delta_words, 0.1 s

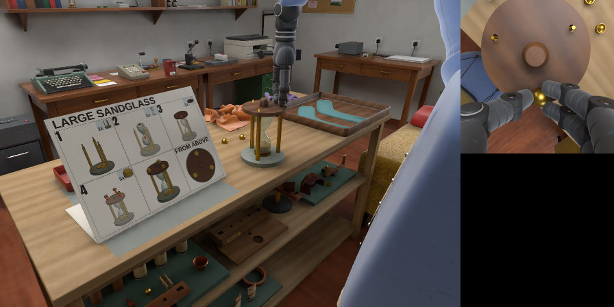R 165 278 974, 0 100 0, 4 0 100, 11, tips 0 -17 176, 15 15 177, -15 18 178. Base. Camera 493, 0 44 90, 100 1 0

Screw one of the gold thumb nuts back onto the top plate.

R left 1 away 1 cw 18 close 11t500517493i500489496m500484494 B500500500
